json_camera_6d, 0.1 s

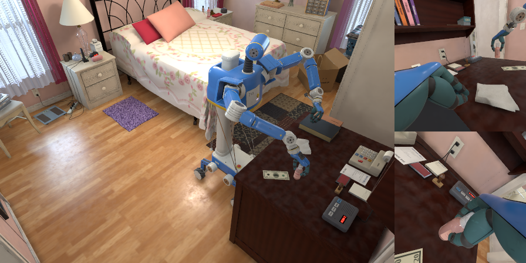R 585 225 1494, 2 76 65, 69 46 -56, 30, tips 15 22 124, 21 67 126, 4 67 125. L 812 -75 1844, -45 88 17, -39 -36 85, 0, tips 13 -40 123, 22 -47 125, 4 -49 125. Base. Camera 2121, -2 -75 -66
{"right": {"position": [0.585, 0.225, 1.494], "rotation": [0.725, -0.463, 0.510, 0.688, 0.461, -0.560], "gripper": 0.030, "thumb": [0.015, 0.022, 0.124], "index": [0.021, 0.067, 0.126], "middle": [0.004, 0.067, 0.125]}, "left": {"position": [0.812, -0.075, 1.844], "rotation": [-0.805, -0.310, -0.506, -0.392, -0.363, 0.846], "gripper": 0.000, "thumb": [0.013, -0.040, 0.123], "index": [0.022, -0.047, 0.125], "middle": [0.004, -0.049, 0.125]}, "base": [0.000, 0.000, 0.000]}

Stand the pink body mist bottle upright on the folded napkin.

{"right": {"position": [0.603, 0.187, 1.527], "rotation": [0.725, -0.463, 0.510, 0.688, 0.463, -0.559], "gripper": 0.016, "thumb": [0.016, 0.035, 0.121], "index": [0.021, 0.058, 0.123], "middle": [0.004, 0.062, 0.124]}, "left": {"position": [0.813, -0.075, 1.844], "rotation": [-0.805, -0.310, -0.506, -0.392, -0.363, 0.845], "gripper": 0.000, "thumb": [0.014, -0.042, 0.122], "index": [0.022, -0.050, 0.125], "middle": [0.004, -0.049, 0.125]}, "base": [0.000, 0.000, 0.000]}
